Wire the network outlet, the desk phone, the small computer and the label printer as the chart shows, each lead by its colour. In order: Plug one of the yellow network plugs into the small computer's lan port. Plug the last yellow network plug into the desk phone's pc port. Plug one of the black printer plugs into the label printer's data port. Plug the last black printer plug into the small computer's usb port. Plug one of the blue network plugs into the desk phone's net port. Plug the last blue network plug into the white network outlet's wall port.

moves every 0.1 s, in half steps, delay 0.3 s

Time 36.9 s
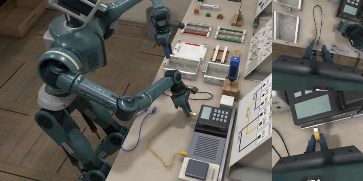C539 R559818600540591486467500406015e486764553 L536768652525597491468500405030e514718731

R503498500 L500500500
R509498498
R516496497
R519498495
R519500495
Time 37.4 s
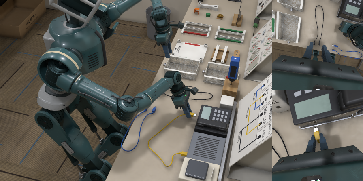C539 R559817600540591486467500406015e486764553 L536768652524597492468500405030e514718731

R518502493
R513500494
hold
hold
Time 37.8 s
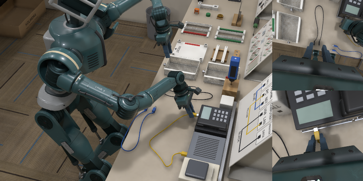C539 R562817599540591486467500406015e487763555 L536768652524597492468500405030e514718731

hold
R510500497
R516500494
R519500492
R521500491500500497500
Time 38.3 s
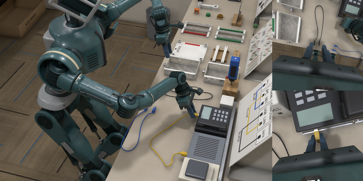C539 R563817599539591486467500406015e487763556 L536768652524597492468500405030e514718731

R516500492
R515500493
hold
hold
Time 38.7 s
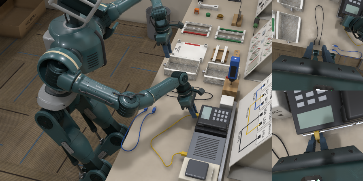C539 R565817598539591486467500406015e487762557 L536767652524597492468500405030e514718731

R506500495
R499500498
R496498498
hold
R497498500
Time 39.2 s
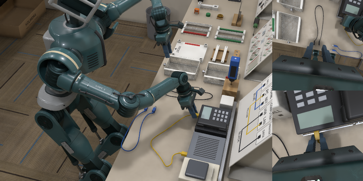C539 R565817598539591487467500406015e487762556 L536768652524597492468500405030e514718731

hold
R498498501500500500514
R497498500500500500512
hold
R500500500
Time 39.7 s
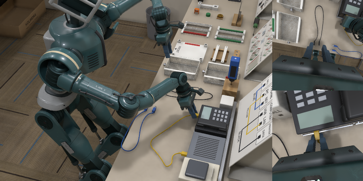C539 R565817598540591487467500405015e487762555 L536768652524597492468500405030e514718731

R498498501 L500502500500494500500
R491478505 L494514499500462503500
R479456507 L489526499498428504500
R472444507504500499500e495488475 L486530499497412505500e517490468
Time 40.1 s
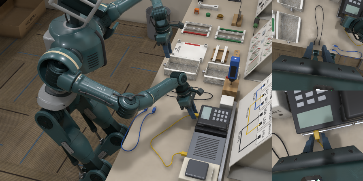C539 R564817598540591487467500405027e487762555 L536768652524597492469500405030e514718731

R465448505507498499503e489494468 L486532499495408507500e516490466
R463452505514494499500 L486530499496406508500e516494469
R461454503522490498500 L486530499496406508500e516500469
R460454502526488497500 L485530497495406507500e514504473
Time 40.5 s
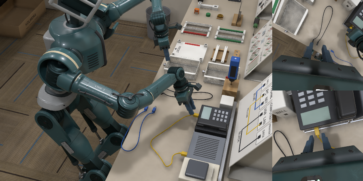C539 R561809599540591487467501405027e487760552 L534772652523597501510498401030e517717727

R459454500527488495500 L483532496495406507500e512506477
R457456502525488495500 L485532494495408507500e510508481
R459460500523488496500 L486530496495414507500e507506486
R474474500516492497500 L490518498498444504500e505506493
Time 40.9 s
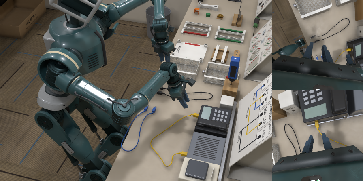C539 R553799600542591503473515405030e482760541 L531778651514598511570498429030e520716720

hold
hold
R501500502
hold
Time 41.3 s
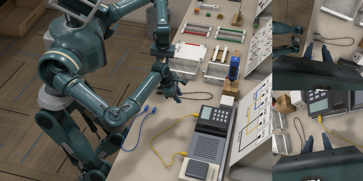C539 R545791600544587521482531407030e475761532 L528784651503599513598500479030e522718718

hold
hold
hold
R501500502
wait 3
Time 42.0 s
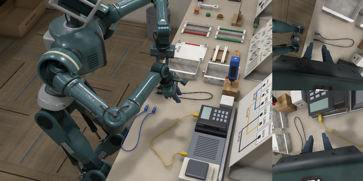C539 R545791600544587520481531407030e475761532 L528784651503599513598500479030e522718718

R483482498510496500500 L495514497496462498500
R466462500522490498500 L489526493493424495500
R457452499526488497500 L486532493493408495500
R456452500526488497500 L486530493493408495500e501506502
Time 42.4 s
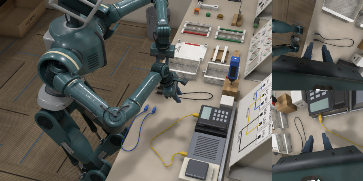C539 R544790600544587523482533407030e474761531 L528785650502599512599500488030e522718718

R454452501525488495500 L488532495492406496500e500506503
R454452501527488495500 L488532492493406495500e501506502
R456452500526488497500 L489530493493406495500
R455452499526488497500 L491528492493408495500
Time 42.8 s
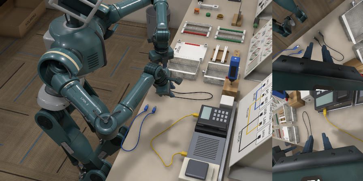C539 R534780600543580542491550414030e465762523 L525792649499600507585497552030e523720718

R456450500525488495500 L492530494492412496500
R459454498525490495500 L493536495495420497500
R476470499516494497500 L495556497496450498500e506520492
L496574498499480498500
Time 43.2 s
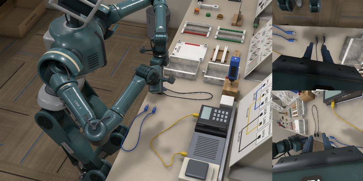C539 R525769600541569560500566425030e456763517 L523798647499600501535499594030e523723719

R500500500501498502500 L499554498
R500500500 L500520500
hold
hold
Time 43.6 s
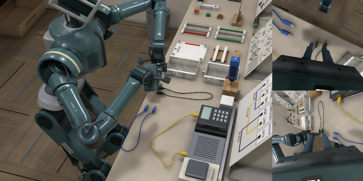C539 R522766599540564566503571430030e453764515 L522810647500600500512500599030e525728717

L501524502498500488500
L501546502496498477500
L500552500496496477500
L502542499497498484500
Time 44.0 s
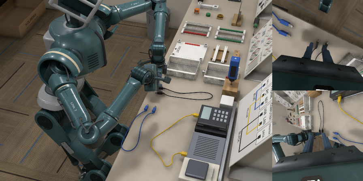C539 R522765599539564566503571430030e453764515 L523812647503600499513500599030e525729717

L503530500
L503516500
L501506502
hold
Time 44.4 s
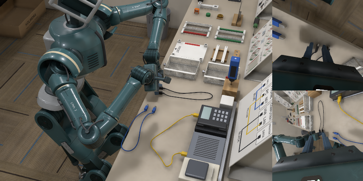C539 R522765599539564566503571430030e453764515 L523821647515599498511500599030e526734714

hold
L500500500500500500470
hold
hold
hold
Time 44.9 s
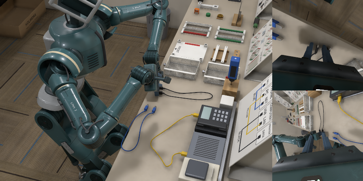C539 R522765599539564566503571430030e453764515 L523822647515599498511500599029e526734714

hold
hold
hold
hold
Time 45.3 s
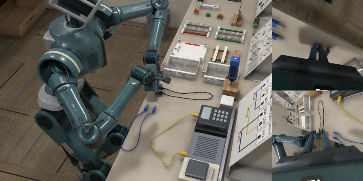C539 R522765599539564566503571430030e453764515 L523822647515599498511500599008e526734714

L493454501e495470509
L488412502500502500500e488446520
L496410501505518496500e488444517
L508438501509536492500e491460502
L516460500514552491500e495466494
L516472500517562489500
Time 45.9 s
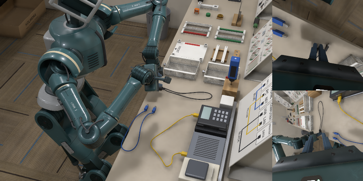C539 R522765599539564566503571430030e453764515 L522813647515599498512501599008e525728716

L516480500515566487500
L517484499515568487500
L522486498515566487500
L522486498517568486500e495480497
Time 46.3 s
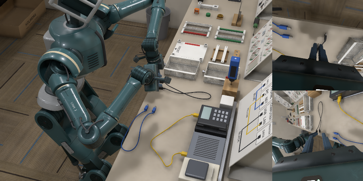C539 R522765599539564566503571430030e453764515 L525802647522598500550488586008e524720716

L523486496517568486500e493476498
L522484495517568486500
L520484496517566489500
R502502506 L520486496515568487500
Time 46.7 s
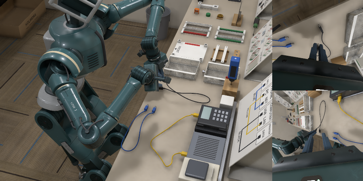C539 R522766599539564566503571430030e453764515 L529799647531595499582474551008e523716716

R512514534 L521486493507568486500
R524526566 L521484491499568483500e479522556
R530532584 L521484491493568482500
R532532585 L519486489490568482500e467538576
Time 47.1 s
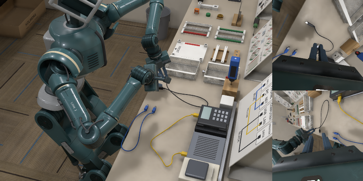C539 R522766600540564566503571430030e455765516 L533796646538592493593462503008e520715719

R530534584 L518484488488568482500e462542573
R530534584 L515484490488568482500e460536564
R530534584 L516484492488568482500e461534553
R527530576 L514486491489568483500e466528544
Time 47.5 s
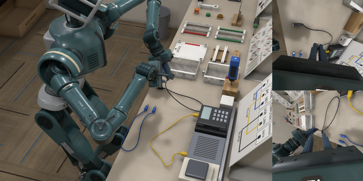C539 R528772617539564566503571430030e467768528 L537793644540586469579451463008e514722734

R517520548 L512486493490564485500
L511484494492560484500
R500500500 L509484492492558484500
L511486494490558485500e496526508
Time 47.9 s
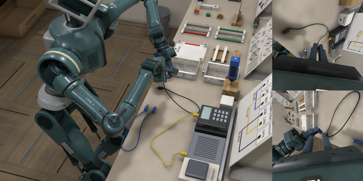C539 R534779634539564566503571430030e475771539 L541790642528578445546438436008e506727743

L509488495491550486500e501536504
L503494497495530491500
L499498498497512497500
hold
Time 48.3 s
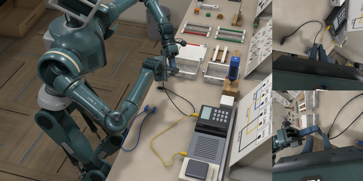C539 R534779635539564566503571430030e475771539 L543787641514573433516432429008e505730745

hold
hold
R509516508500486487503
R517534517501472476500
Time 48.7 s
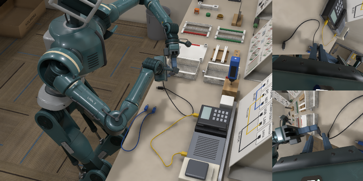C539 R534780635539564566503571430030e475771539 L543786640507571429503429429008e506733745

R520540525500476482495
R517530530
R512520527
R507512515500500500472
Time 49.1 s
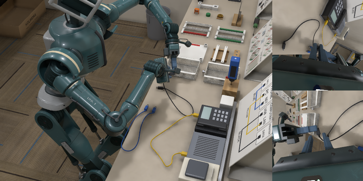C539 R536784637537560571518570431033e474774541 L543786640507571430503429429008e506733745

hold
hold
hold
hold
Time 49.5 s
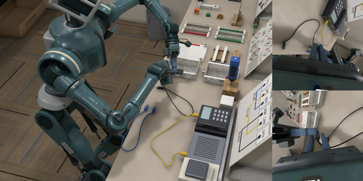C539 R538788642537559572521570432016e476775544 L543786641507571430503429429008e506733745

hold
L500500500502500499515
hold
L500500500500500500500
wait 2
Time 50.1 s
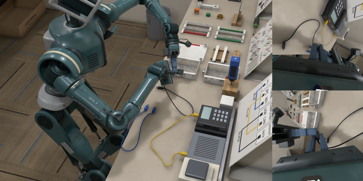C539 R538788641537559572521570432015e476775544 L543786640507571430503430429012e506733745

hold
L497488515501496502500
L492466543501492502500
R497498497 L491462552504476505507
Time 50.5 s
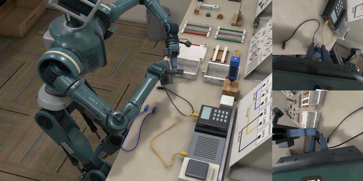C539 R538788641537559572521570431015e476775544 L543786640507571430503429429023e506733745

R494496487 L492482535510454510500
R492494475 L496504517514438514500
R491494471 L496514511516432516500
R488494473 L495516512514428517500
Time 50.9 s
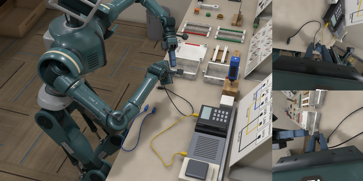C539 R538787640537559572521570431015e475775543 L541781649516574435519433429030e498733751

R490494472 L492518512516424516500
R490492469 L487520513517416517500e553470451
R491494474 L484524516517412517500e562464433
L483524517517412517500
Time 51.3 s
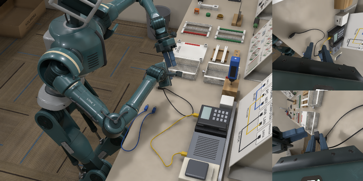C539 R536786635537559572521570431015e473775539 L540783651533582453555443439030e500731749

L480524517512412521500
L479522515505412522500
L476522512497412521500e530494452
R500500500 L475522508489412522500e518500472
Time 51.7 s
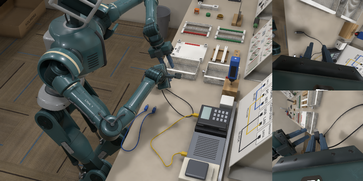C539 R535785631537559572521570431015e470774535 L536789654540591491590459485030e515724733

L474522506484412521500e510510487
L474524506483412520500e504516499
L475522505483412520500e501520504
L477522504484412521500e498520510
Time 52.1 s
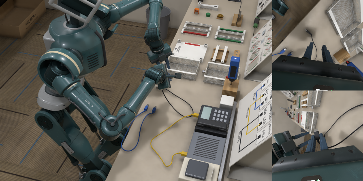C539 R535785631537559572521570431015e470774535 L531794656525597507586475545030e519725726

L480522501483414520500e493516516
L480524501484418518500
L483538501489436515500
L488564502494468508500
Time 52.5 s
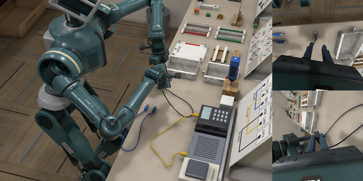C539 R535785631537559572521570431015e470774535 L526798657507600504543493590030e519729728

L494564502
L496536501
hold
hold
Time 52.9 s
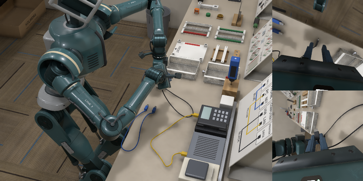C539 R535785631537559572521570431015e470774535 L524808657499600500516500599030e518733730

hold
L504524502500508500500
L507548502500514500500
L507556502500514500500
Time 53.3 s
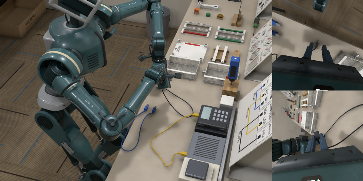C539 R535785631537559572521570431015e470774535 L523810657500600500516500599030e519735730

L503546500500510500500
L500530500e505508491
L500516500
hold
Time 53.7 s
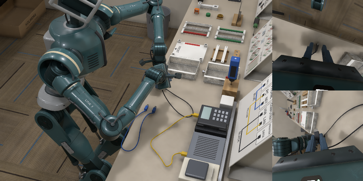C539 R535785631537559572521570431015e470774535 L525820658499600500525500597030e520740728

hold
L500500500500500500470
hold
hold
hold
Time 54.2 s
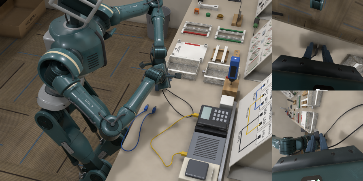C539 R535785631537559572521570431015e470774535 L525822658499600500525500597030e520740727

hold
hold
hold
hold
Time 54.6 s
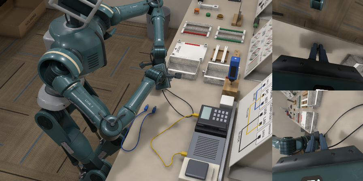C539 R535785631537559572521570431015e470774535 L525822658499600500525500597008e520740727

R502482490494504499500 L500456500
R505464481490508500500 L501416502500502497500
R505452475488508502500 L504402502502512496500
R507454474488508502500 L508412501503526495500
R507456474488508502500 L514420499506538492500e497458500
